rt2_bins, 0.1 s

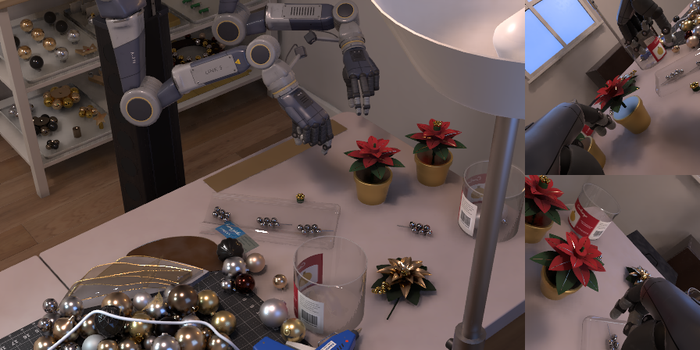R 475 -37 160, 2 0 -100, 100 4 2, 35, tips 15 11 125, 15 79 126, 6 44 75, -10 40 66, -21 39 59. L 436 203 124, 28 -25 -93, -69 61 -38, 88, tips 15 5 124, 24 -98 126, 6 -98 126, -10 -40 66, -22 -39 59. Base. Camera 1375 -1289 1234, -51 61 -60, 78 62 -3

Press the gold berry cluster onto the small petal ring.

0 124 124 115 128 129 136 180 128 126 128 128 128 128 128 128 128 128 128 128 128 128 128 128 128 128 128 128 128 20 128 128 128 128 128 128 128 128 128 128 128 128 128 128 128 128 128 128
